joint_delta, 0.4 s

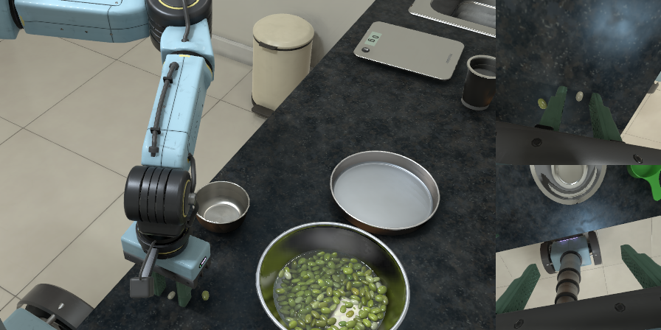R joints 111 39 -84 104 111 -104 69, 399 -159 1150, 0 0 -100, 0 -100 0, 110. L joints 88 34 -104 100 85 -75 -19, 443 147 873, 0 0 -100, -100 -9 0, 32. Torso joints 280. Camera 776 -208 1595, -36 62 -70, 86 51 1

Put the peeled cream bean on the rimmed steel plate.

L500500500500500500500476
